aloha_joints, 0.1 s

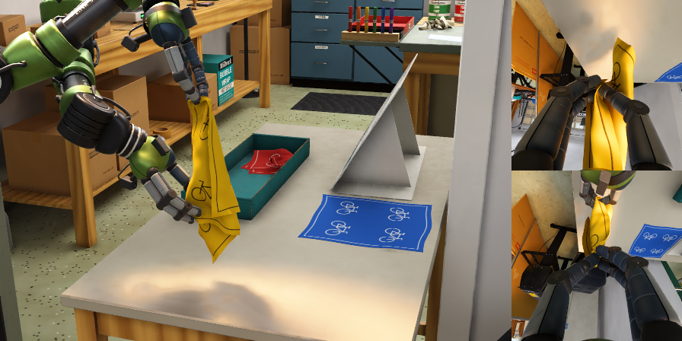R joints -32 11 115 -55 -112 -91, 527 -80 349, 37 -1 -93, -19 98 -9, 0, tips 0 -4 146, 12 7 148, -12 8 147. L joints -53 10 74 -57 -88 -27, 518 -95 146, 69 -14 -71, 20 98 0, 0, tips 0 9 147, 12 -3 148, -12 -3 148. Torso joints 795. Base. Camera 1006 -1127 621, -32 89 -34, 94 33 -1
[-0.924, 0.183, 1.290, -1.003, -1.535, -0.477, 0.00, 0.000, 0.009, 0.147, 0.012, -0.003, 0.148, -0.012, -0.003, 0.148, -0.551, 0.199, 2.011, -0.960, -1.961, -1.596, 0.00, 0.000, -0.004, 0.146, 0.012, 0.007, 0.148, -0.012, 0.008, 0.147, 0.795, 0.000, 0.000, 0.000]

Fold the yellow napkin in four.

[-0.944, 0.093, 1.442, -0.980, -1.536, -0.589, 0.00, 0.000, -0.002, 0.142, 0.012, 0.006, 0.144, -0.012, 0.006, 0.144, -0.542, 0.187, 2.021, -0.942, -1.958, -1.577, 0.00, 0.000, 0.003, 0.142, 0.012, 0.000, 0.145, -0.012, 0.002, 0.145, 0.795, 0.000, 0.000, 0.000]
